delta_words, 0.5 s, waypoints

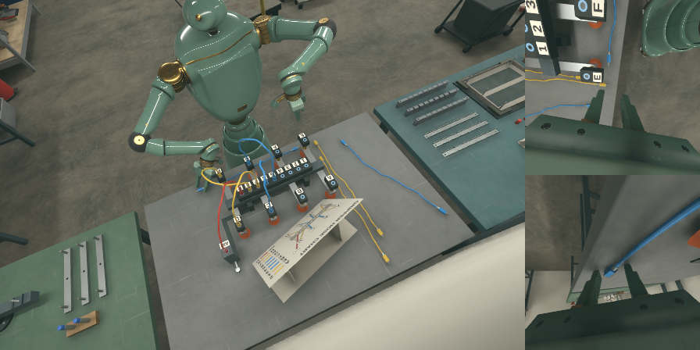R -441 1069 549, -37 71 -60, 85 0 -52, 42. L 39 861 770, 10 99 3, -26 0 97, 30. Base. Camera 1087, -11 87 48, 99 13 0

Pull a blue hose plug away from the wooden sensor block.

R left 1 down 4 near 2 tipaway 0 close 40 L right 0 B500500500
